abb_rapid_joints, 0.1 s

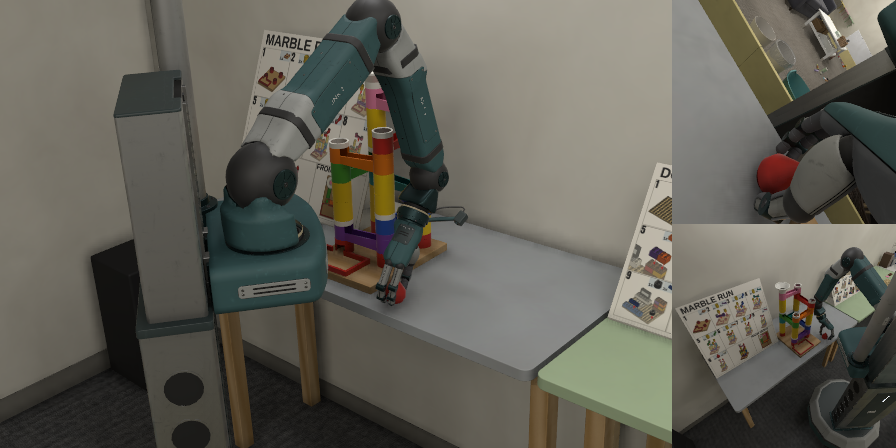R joints -38 49 112 57 164, 313 189 22, -14 11 -98, -63 -77 0, 48, tips 15 16 124, 21 79 125, 4 80 125. Torso joints 605. Base. Camera -5 -1346 855, 12 91 -40, 99 -16 -6
MoveAbsJ [-37.7,49.3,112.0,56.9,163.6], vmax, fine, tool0;
g_MoveTo 48.3;
Set_thumb [15.2,15.9,124.1];
Set_index [21.2,78.6,125.2];
Set_middle [4.2,79.7,124.9];
Set_torso [605.4];
Set_base [0.0,0.0,0.0];

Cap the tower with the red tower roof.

MoveAbsJ [-37.8,49.5,112.0,56.7,163.6], vmax, fine, tool0;
g_MoveTo 44.2;
Set_thumb [15.2,20.9,124.1];
Set_index [21.2,74.6,125.2];
Set_middle [4.2,76.7,124.9];
Set_base [-0.1,0.1,0.0];
